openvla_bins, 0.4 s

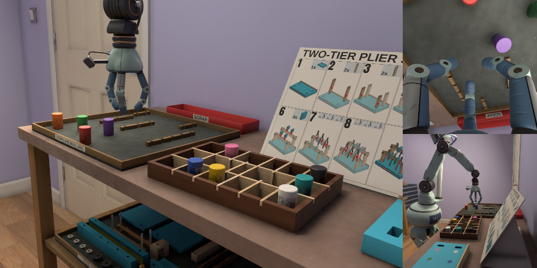R -198 -74 943, -3 97 26, 1 -26 97, 46, tips 0 -31 147, 27 16 147, -27 15 147. Base. Camera 280, 4 -96 -26

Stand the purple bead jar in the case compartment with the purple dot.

88 133 159 128 128 128 82 128 128 128 128 128 128 128 128 128 128 128 128
